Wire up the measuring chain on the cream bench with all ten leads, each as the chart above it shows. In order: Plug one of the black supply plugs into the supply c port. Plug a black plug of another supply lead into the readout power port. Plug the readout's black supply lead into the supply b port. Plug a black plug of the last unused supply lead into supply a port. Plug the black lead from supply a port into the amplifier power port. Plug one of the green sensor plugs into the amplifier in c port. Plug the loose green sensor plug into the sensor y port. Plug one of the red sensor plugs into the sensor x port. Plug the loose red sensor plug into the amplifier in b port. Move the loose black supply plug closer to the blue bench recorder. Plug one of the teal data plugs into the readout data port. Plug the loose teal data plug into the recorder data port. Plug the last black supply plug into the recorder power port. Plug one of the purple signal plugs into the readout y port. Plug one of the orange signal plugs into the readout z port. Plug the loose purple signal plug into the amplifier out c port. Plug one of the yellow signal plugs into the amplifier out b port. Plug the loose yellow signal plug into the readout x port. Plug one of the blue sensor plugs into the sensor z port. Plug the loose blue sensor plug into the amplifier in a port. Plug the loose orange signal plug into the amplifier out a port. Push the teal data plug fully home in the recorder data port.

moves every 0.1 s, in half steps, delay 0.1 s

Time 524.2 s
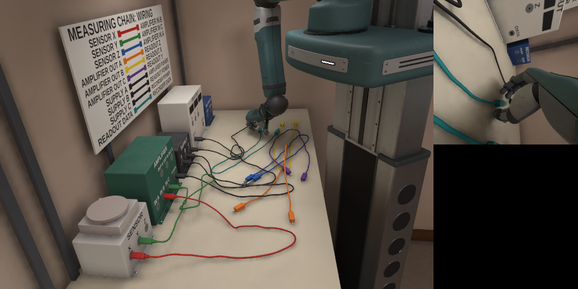C526 R531637559524583551424483563033t513523624i524571626m506571625e538509529

Rt503513497i499493498m500493498
Rt502510498i499495499
Rt501503500i500498500m500498500
Rt500497501i501501501
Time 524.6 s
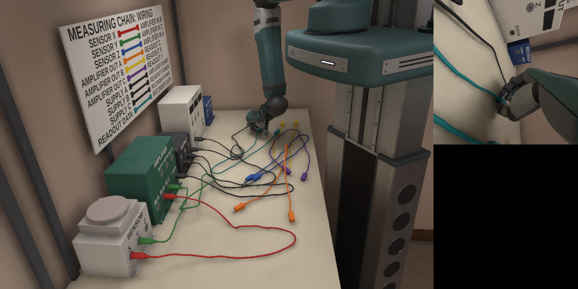C526 R531637559524583551424483563013t516536622i523563624m506565624e538509529

R501500498i501501501
Rt500498501i500500501
hold
Rt500500501i500499500
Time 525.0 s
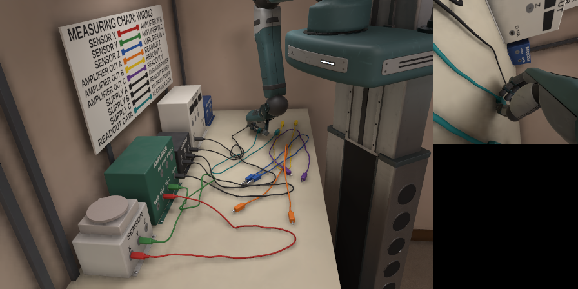C526 R531637559524583551424483563015t515534623i523563625m506565624e538509529

R501502498t500501500m500498500
Ri500498499
Ri500498500
hold
Rm500498500
Rt501501500
Rm500498500
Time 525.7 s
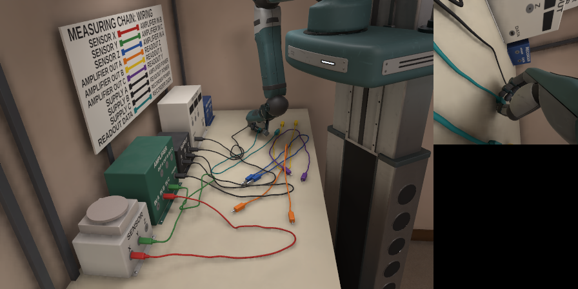C526 R531637559524583551424483563013t515534623i523561625m506564625e538509529

Rt500502500
hold
R502502501i500499500m500497500
hold
Ri500498500
Rt500502500m500497499
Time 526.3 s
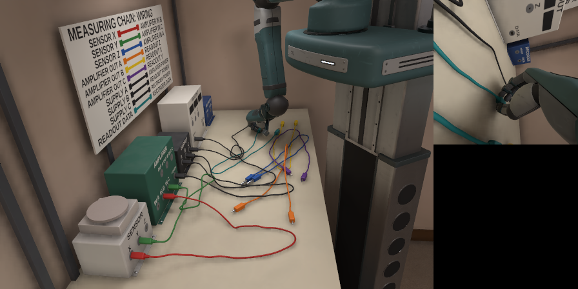C526 R531637559524582551424483563012t515535623i524561625m506563625e538509529

hold
Rt501503499m500497499
Rt501504499i500498499
Rm500496499
hold
Rt500504499
Rt500505499i499498500m500496499
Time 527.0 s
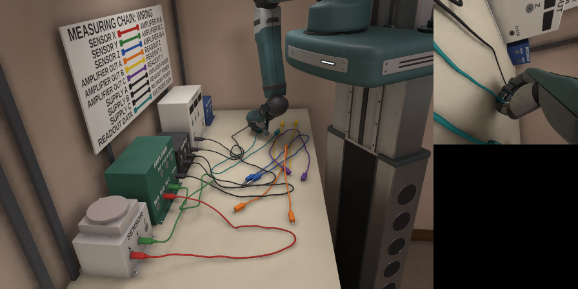C526 R531637559524582551424483563011t515535623i524560625m506563625e538509529

Rt501506498i499497499m500495498
Rt501507498m500494498
Rt501508498i500496499
Rt501509497m500493498
R501496498t501510497i499495499
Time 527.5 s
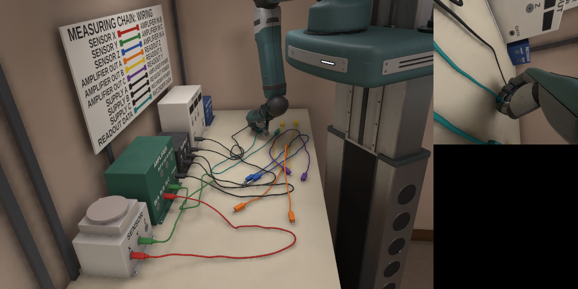C526 R531637559524582551424483563010t515536623i524560625m506562625e538509529

R501480498500500500500t501511496m500492497
R497464501501498496500t501512496i499493498
R491452501504490491500t501513496i499492497m499493497
R485450501505482482500i499491497
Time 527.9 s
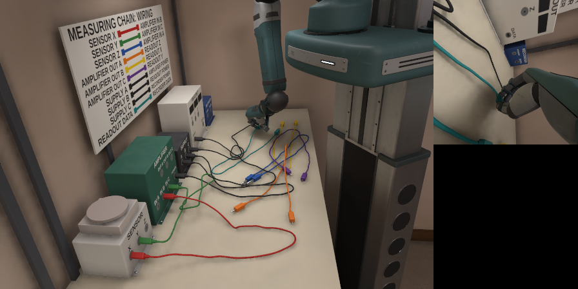C526 R530630559525581553422484560008t516537623i524560625m506560625e537502529

R476458502508474473500t501514495m499492497
R469466503511466466500i498491497
R467470502512462462500
R467472502513462460500t501515495i498491497
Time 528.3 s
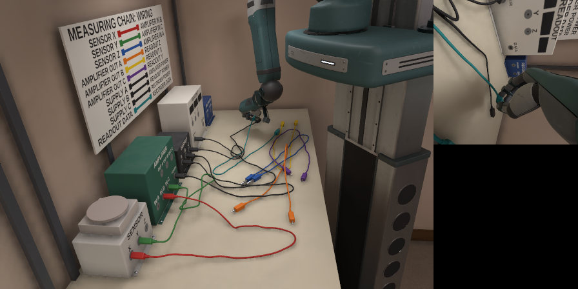C526 R524622559529570565408502539007t515537623i523560625m506560625e532494526

R465474502515462461500t501516494i499490496m500492496
R465476502514462463500
R465474502517462461500t502518493i498489496m500490496
R465476502517460461500t502521492i498488496m500489495
